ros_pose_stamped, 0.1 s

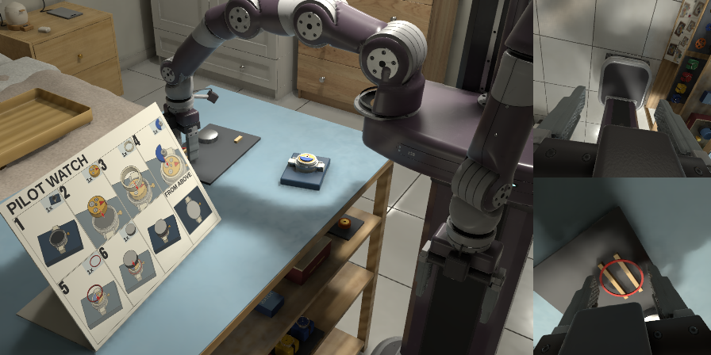R 88 -716 29, 0 1 -100, -29 -96 -1, 67. L 342 69 140, 0 0 -100, 0 -100 0, 94. Base. Camera 1075 197 827, -69 -46 -56, -55 83 0
right_pose: {position: {x: 0.0882, y: -0.7161, z: 0.0290}, orientation: {x: -0.989, y: 0.147, z: 0.000, w: 0.003}}
right_gripper: {position: 0.0674}
left_pose: {position: {x: 0.3423, y: 0.0690, z: 0.1405}, orientation: {x: -1.000, y: 0.000, z: 0.001, w: 0.001}}
left_gripper: {position: 0.0940}
base: {forward: 0.0000, left: 0.0000, turn_left: 0.000}

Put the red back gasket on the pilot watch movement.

right_pose: {position: {x: 0.0887, y: -0.7159, z: 0.0261}, orientation: {x: -0.989, y: 0.147, z: 0.000, w: 0.001}}
left_pose: {position: {x: 0.3423, y: 0.0695, z: 0.1404}, orientation: {x: -1.000, y: 0.000, z: 0.001, w: 0.000}}
